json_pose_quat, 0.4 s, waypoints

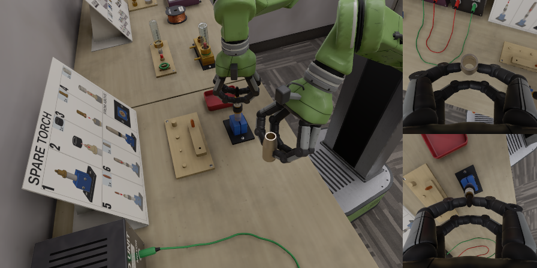R 546 -7 147, 0 0 -100, -80 60 0, 5, tips 19 -11 130, 18 10 131, -18 5 128, -18 -6 129. L 596 205 195, 56 1 -83, 2 -100 0, 20, tips 18 17 131, 18 -20 131, -18 -5 131, -18 5 131. Base. Camera 828 455 640, -22 -62 -75, -88 46 -12
{"right": {"position": [0.546, -0.007, 0.147], "rotation": [0.001, -0.448, 0.894, 0.000], "gripper": 0.005, "thumb": [0.019, -0.011, 0.130], "index": [0.018, 0.010, 0.131], "middle": [-0.018, 0.005, 0.128], "ring": [-0.018, -0.006, 0.129]}, "left": {"position": [0.596, 0.205, 0.195], "rotation": [0.005, -0.957, -0.008, -0.291], "gripper": 0.020, "thumb": [0.018, 0.017, 0.131], "index": [0.018, -0.020, 0.131], "middle": [-0.018, -0.005, 0.131], "ring": [-0.018, 0.005, 0.131]}, "base": [0.000, 0.000, 0.000]}

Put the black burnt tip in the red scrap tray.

{"right": {"position": [0.530, -0.005, 0.147], "rotation": [-0.002, -0.792, 0.610, -0.003], "gripper": 0.000, "thumb": [0.019, -0.004, 0.125], "index": [0.018, -0.002, 0.123], "middle": [-0.018, -0.004, 0.123], "ring": [-0.018, 0.004, 0.123]}, "left": {"position": [0.596, 0.204, 0.195], "rotation": [0.003, -0.957, -0.008, -0.289], "gripper": 0.005, "thumb": [0.018, 0.009, 0.127], "index": [0.019, -0.008, 0.126], "middle": [-0.018, 0.007, 0.124], "ring": [-0.018, -0.007, 0.124]}}
